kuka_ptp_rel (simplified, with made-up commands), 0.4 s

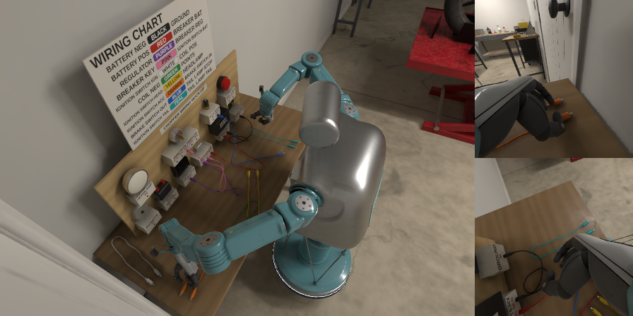R joints 120 45 -103 127 -97 93 55, 483 -215 965, 74 9 -67, -55 -50 -67, 12, tips 18 28 106, 18 66 108, 7 44 74. L joints 110 60 -133 79 -92 103 33, 383 575 830, -4 57 -82, 100 7 0, 9, tips 18 -29 107, 18 -65 108, 7 -43 74. Torso joints 229. Base. Camera 15 678 1927, 35 -52 -78, -87 -49 -6

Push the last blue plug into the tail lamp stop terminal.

R: PTP_REL {A1 -0.01, A2 -5.73, A3 -1.84, A4 -6.69, A5 8.43, A6 4.53, A7 8.97}
R: GRIP(11.9)
L: PTP_REL {A1 0.83, A2 0.51, A3 0.01, A4 0.78, A5 -0.18, A6 0.54, A7 0.19}
L: GRIP(9.7)
SET_torso({t1 -3.1})
